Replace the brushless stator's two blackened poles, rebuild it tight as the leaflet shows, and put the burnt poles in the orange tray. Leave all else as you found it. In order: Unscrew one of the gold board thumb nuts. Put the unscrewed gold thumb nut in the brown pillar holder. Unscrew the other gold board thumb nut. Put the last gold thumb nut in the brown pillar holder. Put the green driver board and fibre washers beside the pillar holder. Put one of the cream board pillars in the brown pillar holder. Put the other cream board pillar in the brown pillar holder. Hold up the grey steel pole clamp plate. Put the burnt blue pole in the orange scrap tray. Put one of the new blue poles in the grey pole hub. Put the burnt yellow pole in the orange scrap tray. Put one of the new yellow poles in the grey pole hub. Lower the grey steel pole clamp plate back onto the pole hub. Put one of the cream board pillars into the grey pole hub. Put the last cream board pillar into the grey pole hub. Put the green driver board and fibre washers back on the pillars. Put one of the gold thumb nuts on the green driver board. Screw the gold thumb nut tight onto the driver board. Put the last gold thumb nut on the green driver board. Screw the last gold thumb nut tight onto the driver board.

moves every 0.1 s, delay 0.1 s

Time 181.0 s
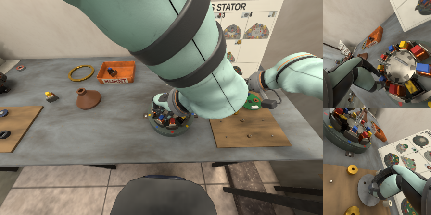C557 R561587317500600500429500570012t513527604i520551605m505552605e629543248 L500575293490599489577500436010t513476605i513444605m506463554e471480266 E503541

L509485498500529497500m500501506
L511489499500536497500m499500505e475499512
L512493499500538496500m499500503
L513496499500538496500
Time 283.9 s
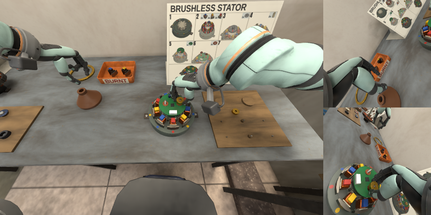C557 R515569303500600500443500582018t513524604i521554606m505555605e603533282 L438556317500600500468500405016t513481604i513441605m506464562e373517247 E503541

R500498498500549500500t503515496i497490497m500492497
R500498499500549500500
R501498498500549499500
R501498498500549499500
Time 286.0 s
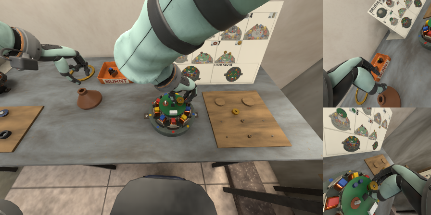C557 R516569303501600500595499532023t514521605i520557606m505556605e541478262 L438556317500600500468500405016t513481604i513441605m506464562e374517247 E503541

R502498499500453501500t499496500i500505500e543499511
R502499498500451500500t499498500
R501499499500450500500i500501499
R500499499500450501500
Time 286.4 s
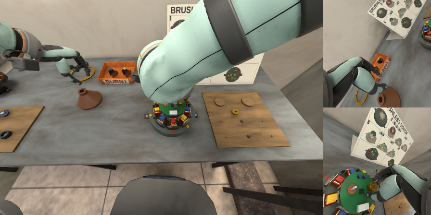C557 R516570303501600500551500586031t513517605i520562606m505560605e562479267 L438556318500600500467500405016t513481604i513441605m506464562e374517248 E503541

R500499499500451501500
R501499499500451501500
R502499499500451501500
R502499499500451500500
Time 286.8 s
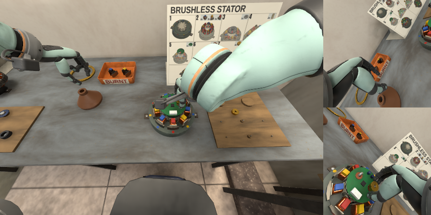C557 R515570303501600500486500599031t513518605i520561605m505560605e582487270 L438556318500600500467500405016t513481604i513441605m506464562e374517248 E503541

R502499499500451500500
R502499500499452501500
R501499501499452501500e525538507
R500499501500452501500
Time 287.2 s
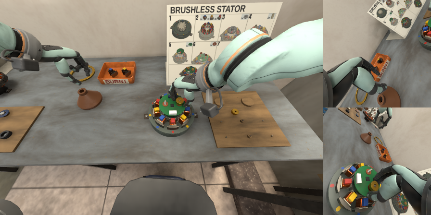C557 R515570303502600500417501556031t513518605i520561605m505560605e603505271 L438556317500600500468500405016t513481604i513441605m506464562e373517248 E503541

R501499500499451501500
R500499499498450501500
R499499498498450501500
R499498498499451501500
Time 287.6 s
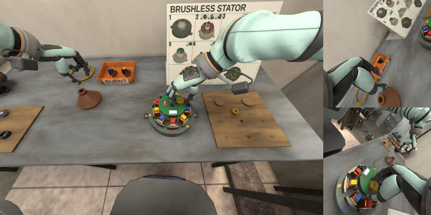C557 R516569303501600501401501484031t513518605i520561605m505561605e602520279 L438556317500600500468500405016t513481604i513441605m506464562e373517247 E503541

R499498498499459501500
R499499498499471500500
R500499498499478499500e482511513
R500498498499480499500e483529515
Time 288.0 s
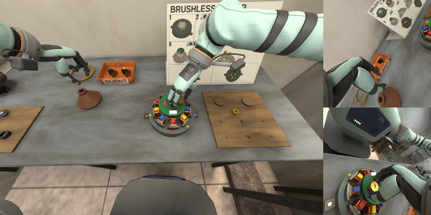C557 R515569303500600501424500435031t513518605i520561605m505561605e594526286 L438556317500600500468500405016t513481604i513441605m506464562e373517247 E503541

R500499497499480499500e478561518
R501500500499487500500e480561513
R501500502500496501500
hold
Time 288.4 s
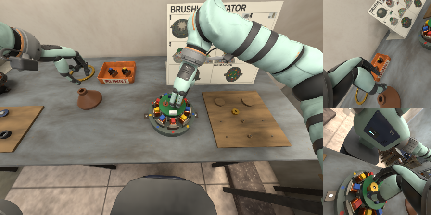C557 R515569303499600500442499419031t513518605i520561605m505561605e588545291 L438556317500600500468500405016t513481604i513441605m506464562e374517247 E503541

hold
hold
hold
R501499499t500504500i500497500m501496500
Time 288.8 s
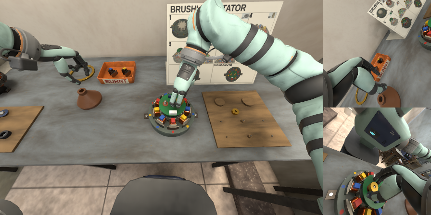C557 R515569303499600500442500419031t513518605i520561605m505561605e588545291 L438556317500600500468500405016t513481604i513441605m506464562e373517247 E503541

Rt500506500i500496500m501495500
R501499498500501500500m500495500
Rt500505500i500496500m500495500
R501498499500502500500t500499500i500496500m500495500
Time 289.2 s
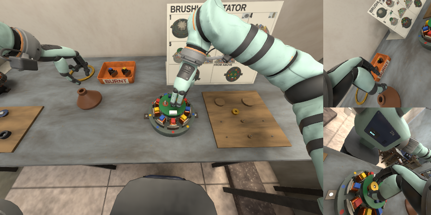C557 R515569303500600500441500419023t513521605i520557605m506556605e588546291 L438556317500600500468500405016t513481604i513441605m506464562e373517247 E503541

R501498499500503500500m500499500
R501499499500505500500i500496500m500500499
R501499499500510500500t500507499i499500500m500497499
R501499499500526500500t501513497i499497499m499493498
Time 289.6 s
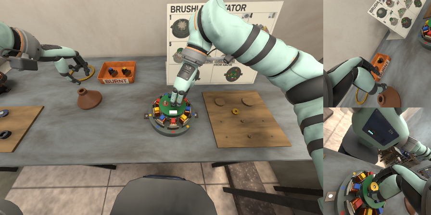C557 R515569303500600500437500422023t513520605i520555605m506555606e589546291 L438556317500600500468500405016t513481604i513441605m506464562e374517247 E503541

R501499499500541500500t501515497i499496499m499493498e526508486
R502499499500547500500i500495498m499492497
R501498499501549500500t502514496i500494498m500492497
R501498499501549500500t502515496i499493498m500490496
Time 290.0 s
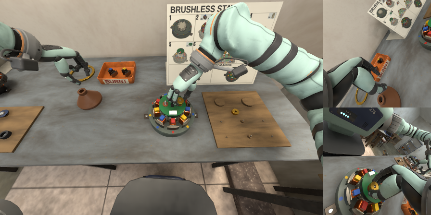C557 R515570303501600500403501475019t512523605i520555605m505555606e602546283 L438556317500600500467500405016t513481604i513441605m506464562e373517247 E503541

R501499499500549501500t502515495e519486487
R501499499500549501500
R501498499500549501500
R501498498500549500500
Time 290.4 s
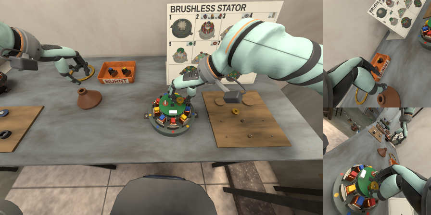C557 R515569303501600500412501548018t512524604i520555605m505555605e607536279 L438556317500600500468500405016t513481604i513441605m506464562e373517247 E503541

R501499498500549500500
R501498499501549500500e473467512
R501498499501549500500
R501499498501549499500
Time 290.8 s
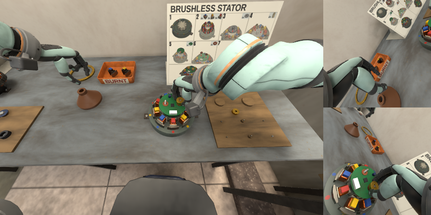C557 R515569303500600499459501591018t512524604i520555605m505555605e600526283 L438556317500600500468500405016t513481604i513441605m506464562e374517247 E503541

R501499499500550499500
R501498499500550499500
R500499498500549498500e442445487
R501500497500549498500e426430464
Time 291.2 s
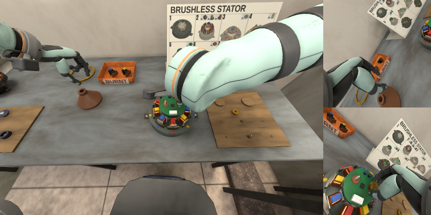C557 R515570303500600499541501591018t512524604i520555605m505554605e573499283 L438556317500600500468500405016t513481604i513441605m506464562e374517247 E503541

R502499497500549499500e417433448
R502497499501550499500i499491497e419458450
R501497500501547500500e431483462
R501497500501529500500
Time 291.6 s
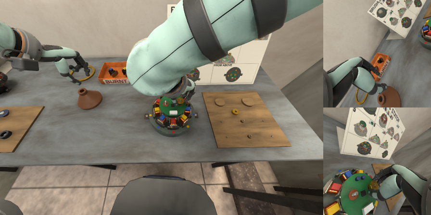C557 R516570303500600499592500539018t514524604i521555605m505554605e541479263 L438556317500600500468500405016t513481604i513441605m506464562e374517248 E503541

R501497500501509500500
hold
hold
Rt501512497i499495498m500494497
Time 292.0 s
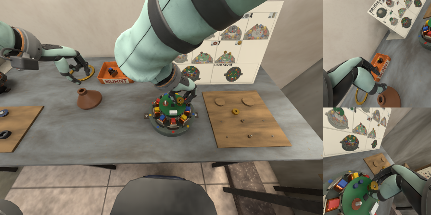C557 R515569303500600500597500523018t512523604i521554605m505554605e537479261 L438556317500600500468500405016t513481604i513441605m506464562e374517247 E503541

R501498499500499500500t500504499i499498499m500498499
R501498499500497500500t500499500i500501500m500501500
R501498499500492500500t500499500i500501500m500501500
R501498499500476500500t500498500i500502500m500502500e521499507
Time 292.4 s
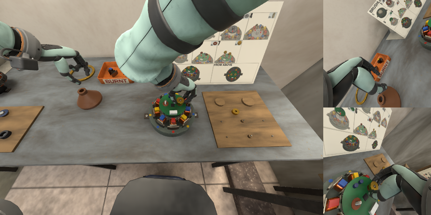C557 R516570303500600500597500525020t512522604i520555605m505555605e538478261 L438556317500600500468500405016t513481604i513441605m506464562e374517247 E503541

R501498499500459500500t500498500i500502500m500502500
R502499499500452500500t500496500i500504500m500503500e544500511
R502499498500451501500i500503500m500503500
R501499498500451501500t500498500m500503500
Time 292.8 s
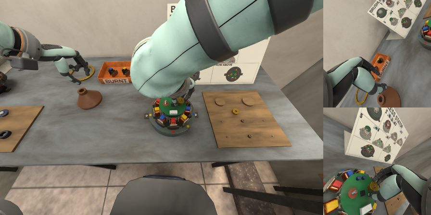C557 R516569303501600499570500571025t512520604i521558605m505557605e552477264 L438556317500600500467500405016t513481604i513441605m506464562e374517248 E503541

R501499499500451500500
R501499499500451501500
R501499499500451501500i499501501
R502499499500450501500
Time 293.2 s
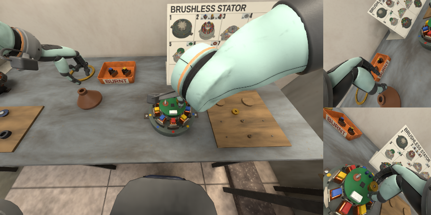C557 R515569303501600499493501600030t512518604i521560605m505560605e583488270 L438556317500600500467500405016t513481604i513441605m506464562e374517247 E503541

R502499499500450501500
R502499499500452501500
R501499500500453501500
R500499501500452501500e521536508
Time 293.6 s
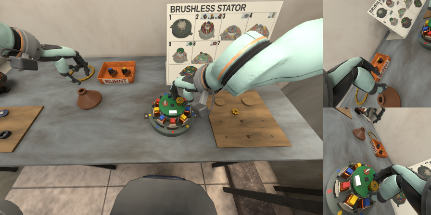C557 R515569303501600500426501568030t512518604i520561606m505560605e601501270 L438556317500600500468500405016t513481604i513441605m506464562e373517247 E503541

R500499501499451501500
R501500500499451501500
R500499499499450501500
R499499498498450500500
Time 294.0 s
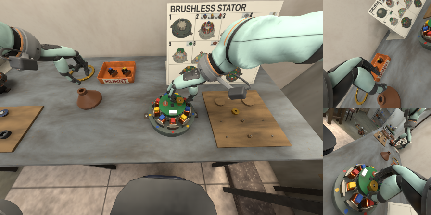C557 R516569303501600501400501509030t512518604i520561606m505560605e605514274 L438556317500600500468500405016t513481604i513441605m506464562e373517247 E503541

R499499498498451500500
R499499498499460501500
R499499498499471501500
R500499497499476499500e480523516
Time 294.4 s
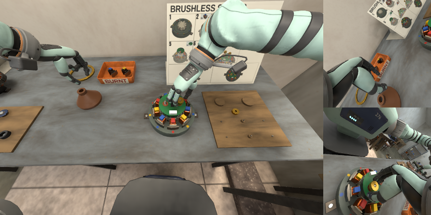C557 R516569303499600501421500439030t512518604i520561606m505560605e595525285 L438556317500600500468500405016t513481604i513441605m506464562e374517247 E503541

R499498496499476499500e477554519
R500499499499484500500e479559515
R502500502500494500500
hold
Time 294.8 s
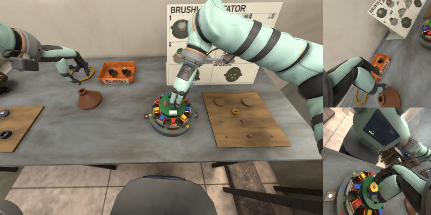C557 R515569303499600500441499419030t512518604i520561606m505560605e589543291 L438556317500600500468500405016t513481604i513441605m506464562e374517247 E503541

hold
hold
hold
Rt500503500i500495500m500496500
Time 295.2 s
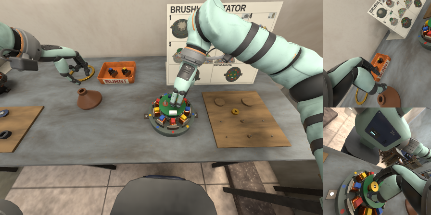C557 R516569303500600500442500419030t512518604i520561606m505560605e589543291 L438556317500600500468500405016t513481604i513441605m506464562e373517247 E503541

R500499499500501500500t500505500i500494500m500495500
Ri500494500m500495500
R501499498500501500500t500504500i500494500m500495500
R501499499500502500500t501500500i500498499m500499499
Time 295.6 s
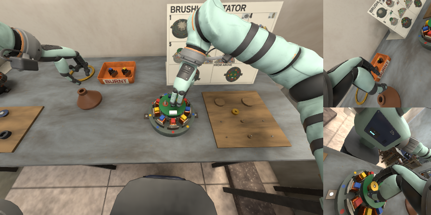C557 R515569303500600500441500419022t512521604i520556606m505556606e589543291 L438556317500600500468500405016t513481604i513441605m506464562e373517247 E503541

R501499499500503500500t501506499i500496499m500497499e500505500
R501499499500505500500t501513497i499494498m500494498
R501499499500510500500t501516495i499492497m500492497
R501498499500526500500
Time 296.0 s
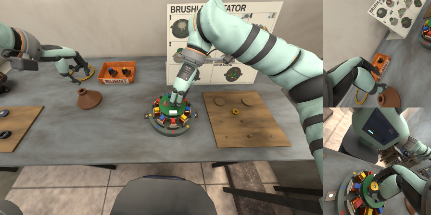C557 R515570303500600500435500424020t513522604i520554606m505555605e590545290 L438556317500600500468500405016t513481604i513441605m506464562e374517247 E503541

R501498499500541500500t502516495i499491497m500491496
R502498499500547501500m500492497
R502498499501549501500
R501498499501550500500t503515496i498491498
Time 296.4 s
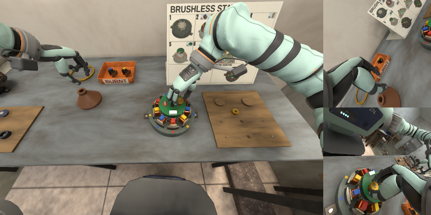C557 R515570303501600500403500475018t512524604i521554605m505555605e603544283 L438556317500600500467500405016t513481604i513441605m506464562e373517247 E503541

R501498499500549501500
R501498499500548501500e510481491
R501499499500549500500
R501499499500549500500
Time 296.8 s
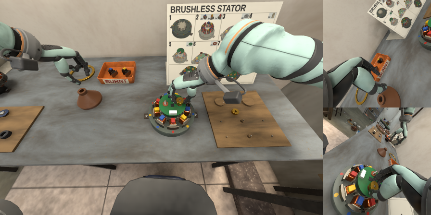C557 R515570303501600500412501547018t512524604i521554606m505555605e607534279 L438556317500600500467500405016t513481604i513441605m506464562e373517247 E503541

R501498498501549500500
R501499498501549500500
R501499499500550500500
R500498499500550500500
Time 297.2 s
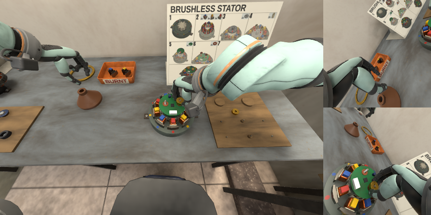C557 R515570303500600499468501595018t512524604i521554606m505555605e596519283 L438556317500600500468500405016t513481604i513441605m506464562e374517247 E503541

R500499498501549499500
R501499499500549498500
R501499498500549498500e443454490
R500500497500547498500e432439469
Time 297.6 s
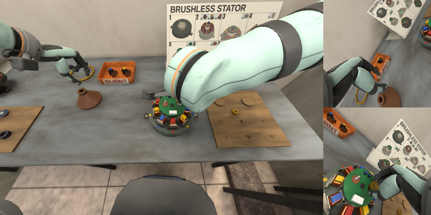C557 R515570303500600499541501591018t512523604i520554606m505555605e573498282 L438556317500600500468500405016t513481604i513441605m506464562e374517247 E503541

R501499498500546499500e422438453
R501498498501547499500t504514496i498489497e422458452
R501498499501547500500e429481461
R501497500501532501500e455495477
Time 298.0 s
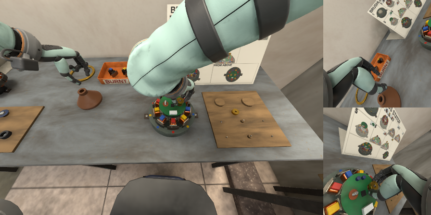C557 R516570303501600499591500542018t514524604i521555606m506554605e541479263 L438556317500600500468500405016t513481604i513441605m506464562e374517248 E503541

R500497500501513500500
R501498499
hold
Rt501513496i498492497m500494498
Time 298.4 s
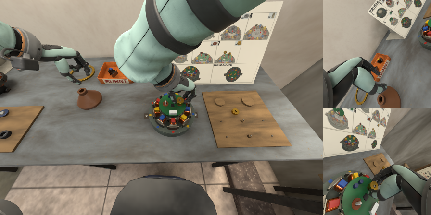C557 R515570303500600500597500523018t514523604i521554606m505554605e536479261 L438556317500600500468500405016t513481604i513441605m506464562e374517248 E503541

Rt500506499i499497499m500497499
R501499499500499500500t500499500i500501500m500501500
R501499499500497500500i500501500m500501500
R501498499500494500500t500498500i500502500m500502500
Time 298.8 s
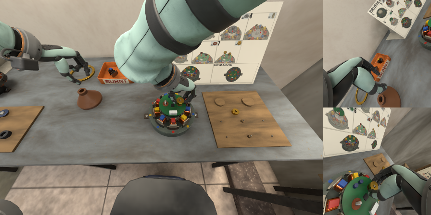C557 R516570303500600500597500524021t513522605i521555606m505555605e537478261 L438556317500600500468500405016t513481604i513441605m506464562e374517248 E503541

R501499499500480500500t500498500i500502500m500502500e520500509
R501499499500462500500t500496500i500505500m500505500
R501499499500453501500t500496500i500505500m500505500e543499511
R501498498500451500500t500498500m500503500
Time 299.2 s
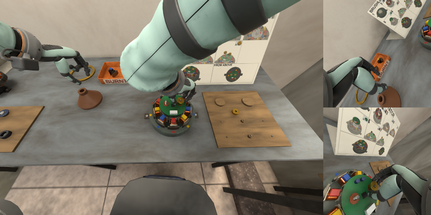C557 R516570303501600500585500553025t513520604i521558606m505558605e545478263 L438556317500600500467500405016t513481604i513441605m506464562e374517248 E503541

R501498498500450500500i499501499e557513517
R500499499500450501500t499500500e568526523
R501499500500451501500
R502499500500451501500
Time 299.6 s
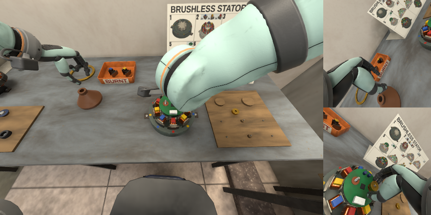C557 R515570303501600500515500599031t513518604i520561605m505561605e577486271 L438556317500600500467500405016t513481604i513441605m506464562e374517248 E503541

R502499499500451501500
R502499498500451500500
R502499499500450500500
R501499500499450501500
